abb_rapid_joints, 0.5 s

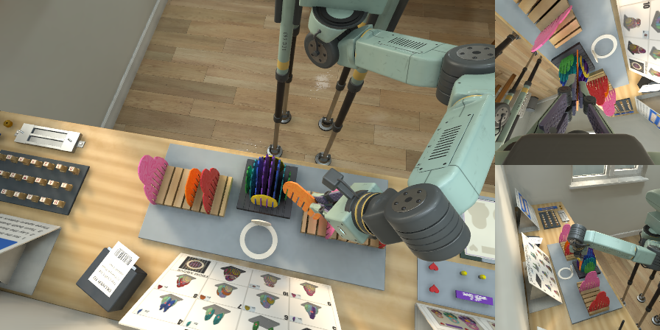R joints -55 116 80 77 39 105 88, 704 23 1073, -23 -38 -89, 85 -53 0, 3. Torso joints 611. Camera 870 -55 1650, -36 -14 -92, -22 97 -6
MoveAbsJ [-55.1,115.8,80.5,76.7,38.9,104.7,88.1], vmax, fine, tool0;
g_MoveTo 2.5;
Set_torso [611.1];

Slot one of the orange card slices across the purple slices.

MoveAbsJ [-60.6,113.6,72.6,87.7,41.2,95.5,62.7], vmax, fine, tool0;
g_MoveTo 0.0;
Set_torso [608.8];
